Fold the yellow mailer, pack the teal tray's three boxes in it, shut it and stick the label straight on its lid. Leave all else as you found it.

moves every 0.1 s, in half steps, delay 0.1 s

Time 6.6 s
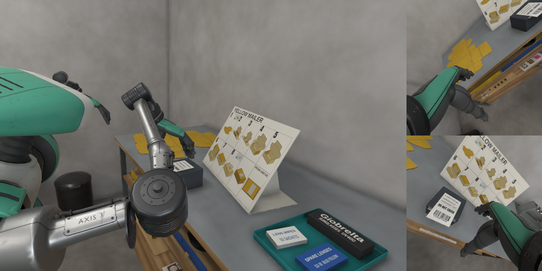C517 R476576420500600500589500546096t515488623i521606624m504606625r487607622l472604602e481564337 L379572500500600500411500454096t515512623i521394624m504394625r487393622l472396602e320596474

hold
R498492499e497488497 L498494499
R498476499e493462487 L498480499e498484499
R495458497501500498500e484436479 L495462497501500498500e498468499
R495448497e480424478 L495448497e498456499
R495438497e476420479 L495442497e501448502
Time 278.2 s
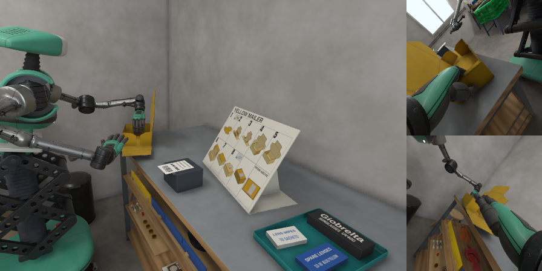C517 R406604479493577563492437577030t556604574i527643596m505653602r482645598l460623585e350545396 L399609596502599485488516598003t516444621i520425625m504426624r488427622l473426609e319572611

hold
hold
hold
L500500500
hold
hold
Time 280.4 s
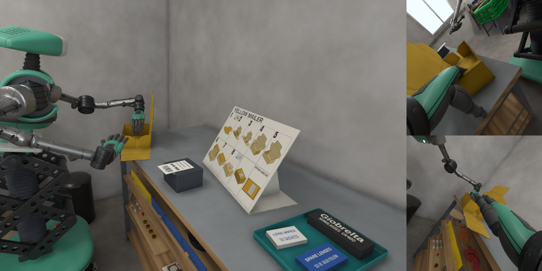C517 R406605479493577563492437577030t556604574i527643596m505653602r482645598l460623585e350545396 L398610596502599484488516598096t515506625i521395624m504394626r487396622l473398604e318572611

hold
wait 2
L499500498502498499500
L500504492507496502500
L500506485511492503500
L502504483513492503500
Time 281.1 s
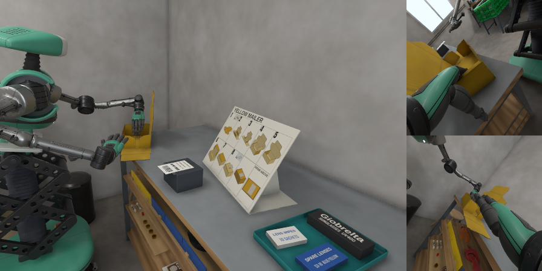C517 R406605479493577563492437577030t556604574i527643596m505653602r482645598l460623585e350545396 L398610595501599488486512598096t515512623i521394624m504394626r487393622l473399604e318573612

L502502485515490502500
L501502487515490502500
L502502485515490502500
L502500485513492501500
L505498486511494501500
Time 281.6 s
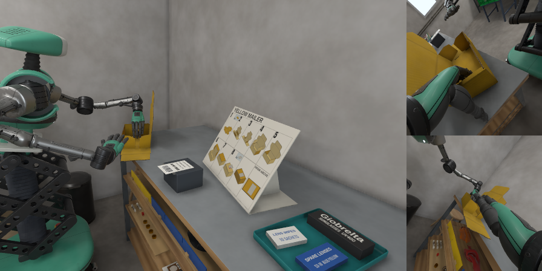C517 R406605479493577563492437577030t556604574i527643596m505653602r482645598l460623585e350545396 L399611592499600500478500598096t515512623i521394624m504394625r487393622l473399604e316574612

L502500493506496500500
hold
L498500501
hold
hold
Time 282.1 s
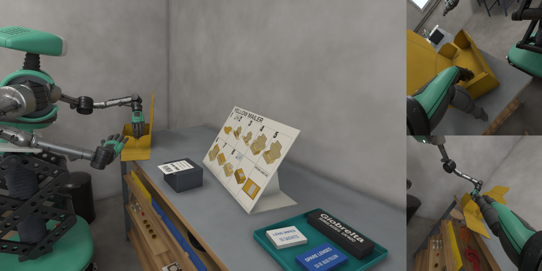C517 R406605479493577563492437577030t556604574i527643596m505653602r482645598l460623585e350545396 L399611590499600504475495597096t515512623i521394624m504394625r487393622l473399604e316574612

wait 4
L498502501
L498508501m501499500
L498516501501500502500
L500520500
L499520498
L498520499
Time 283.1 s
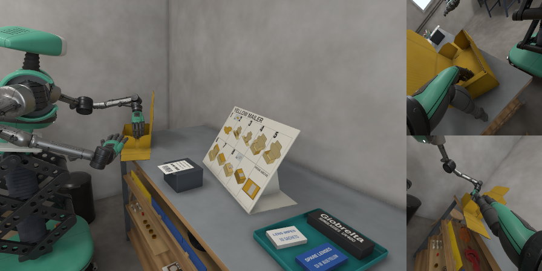C517 R406604479493577563492437577030t556604574i527643596m505653602r482645598l460623585e350545396 L399611590500600503474497597096t515512623i521394624m504393624r487393622l473399604e315574612

Lm500500501
hold
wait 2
L498520501m500499502
hold
hold
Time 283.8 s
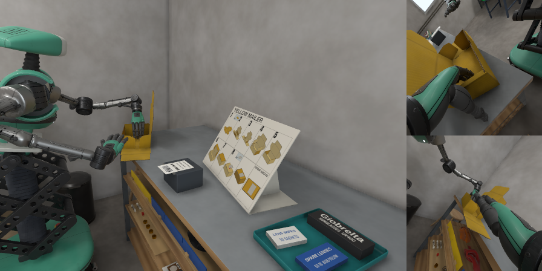C517 R406604479493577563492437577030t556604574i527643596m505653602r482645598l460623585e350545396 L399612590500600502474498597096t515512623i521394624m504394624r487393622l473399604e315575612

Lm500500502
hold
Lm500500502
hold
R504502501 Lm500499503
R512504505498498499500
R521506511494496500500e522512505 Lm500499502
R532510519489494499500 L499522498
R541512524487494497500
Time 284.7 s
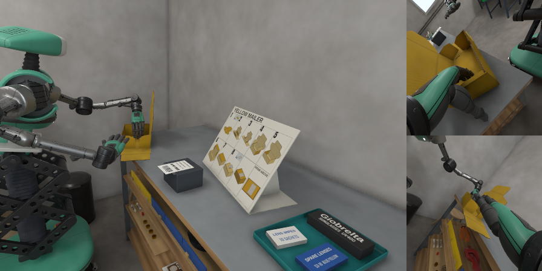C517 R407605479493578562491438578030t556604574i527643596m505653602r482645598l460623585e352546396 L399611590501600501474499597096t515512623i521394624m504394626r487393622l473399604e315575612

R551516530483492496500
R558516532480490495500 L498520499
R556514533478488495500
R551512530478490495500 Lm499498500
R547510531480490495500
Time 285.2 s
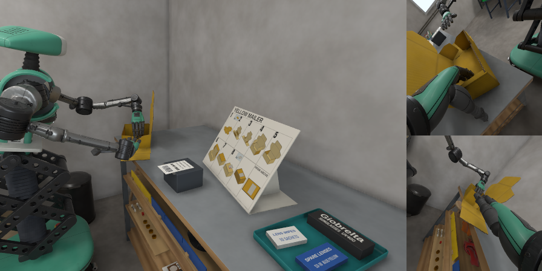C517 R420609487490587548482451585030t556604574i527643596m505653602r482645598l460623585e370545402 L399611590500600501474499597096t515512623i521394624m504394626r487393622l473399604e315574612

R543508530480490495500
R538506527478490495500
R532504529478492493500
R524502535480496495500
R514498546482502494500
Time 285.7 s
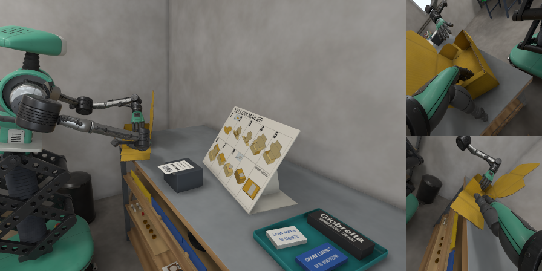C517 R429611493490595531473467590030t556604574i527643596m505653602r482645598l460623585e384542411 L399611590500600502475499597096t515512623i521394624m504394625r487393622l473399604e315574612

R501498558482508494500
R489498563484510494500
R480494559484512496500 Lm500498501
R473490548485516498500
R466486536485518498500
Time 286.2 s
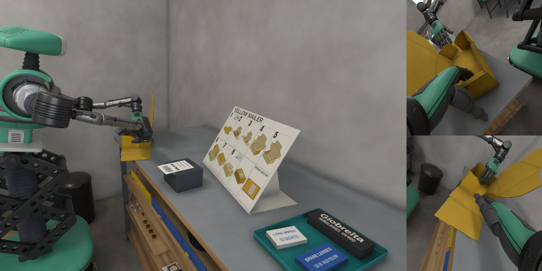C517 R430611506496599516475484596030t556604574i527643596m505653602r482645598l460623585e390541417 L399611590500600502475498597096t515512623i521394624m504394625r487393622l473399604e315574612

R460482527487518497500
R460482527487520499500m500499501
R461488531489520505500
R459492540490520509500m500499502
R458494544490520511500 L499520498
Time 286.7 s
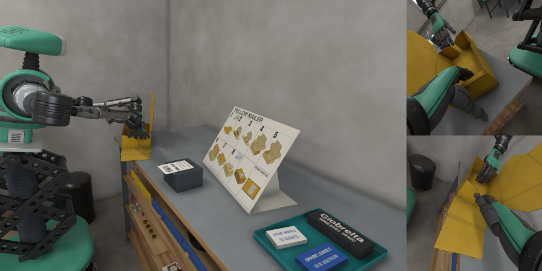C517 R419607515498600502493498600029t556604574i527643596m505652603r482645598l460623585e390540416 L399611590500600502474498597096t515512623i521394624m504394625r487393622l473399604e315574612

R462494545490518511500m500501500
R471496541492520510500m500502498e527484532
R481496538494522508500
R491496535496520507500m500502497
R498498532498518507500m500502497r501501499
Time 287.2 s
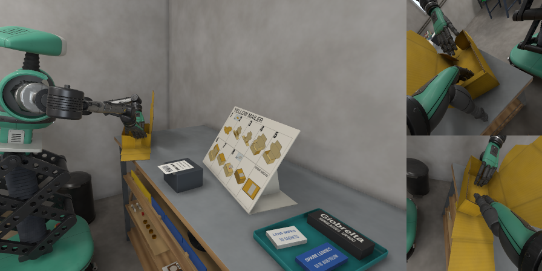C517 R410605525490599495512506599029t556604574i527643596m505653603r482644598l460623585e396537424 L399611590500600501475499597096t515512623i521394624m504394625r487393622l473399604e315575612

R502498524500516506500m500502498
R505498517499512504500
R505500513499506502500
R504500507m500502498
Rr499500499
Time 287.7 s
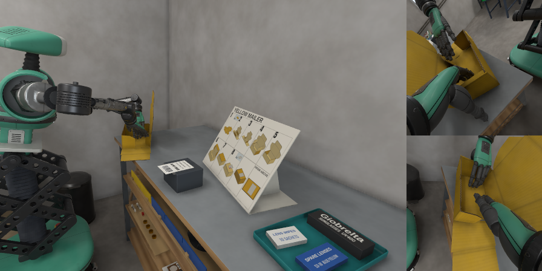C517 R409605530485599495523508597030t556604574i527643596m505654602r483645598l460623585e400535429 L399611590500600502475499597096t515512623i521394624m504394625r487393622l473399604e315575612

Rr499500500
hold
Rl501500500
R502502499500502500500
Rr499501499
hold
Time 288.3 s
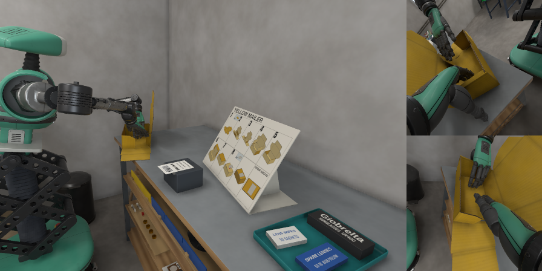C517 R410605531485599495523509597030t556604574i527643596m505654602r483645598l461623585e400535429 L399611590500600502475499597096t515512623i521394624m504394625r487393622l473399604e315575612

R502500499500498500500r499501498l499500500
R500502494502494499500r499499500
R500502484503490497500r499500499
R499504473505486495500
R501504463506482492500
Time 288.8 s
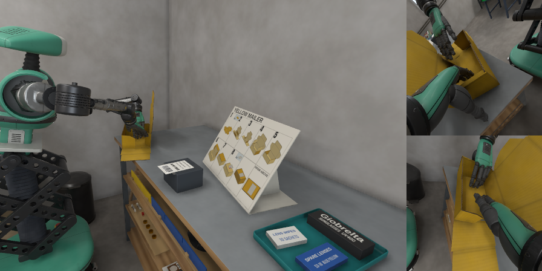C517 R409605529486599496520507598030t556604574i527643596m505654602r482644598l460623585e399536427 L399611590500600501475499597096t515512623i521394624m504394625r487393622l473399604e315575612

R503506450510478491500
R511508437512476491500
R522510424514478492500r500501500
R530510416515482494500r501500500
R535510412515484494500m499500500
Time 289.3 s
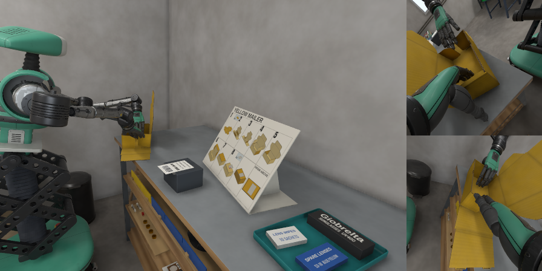C517 R411606518494600502503498600030t556604574i527643596m505654602r482645597l460623585e387541413 L399611590500600501475499597096t515512623i521394624m504394625r487393622l473399604e315575612

R537510412513486495500m499502498
R535512412514486496500i500500501e446520468
R525518413514486496500
R501524415510492499500m500499501
R479526419506498500500e427522474
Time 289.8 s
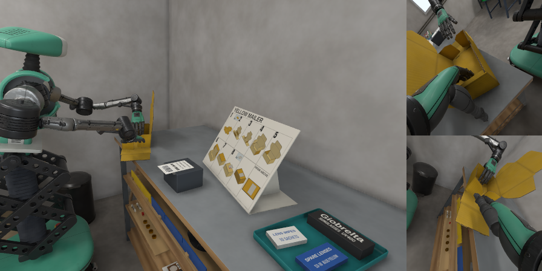C517 R419608495498599516489484598031t556604574i527644596m504655600r483645597l460623585e371546403 L399611590500600501474499597096t515512623i521394624m504394625r487393622l473399604e315575612

R462530425504500501500m500498502
R457534431504500501500
R462544431505500503500
R475554436505500503500 Lm500497501
R491568442505498503500e482518501
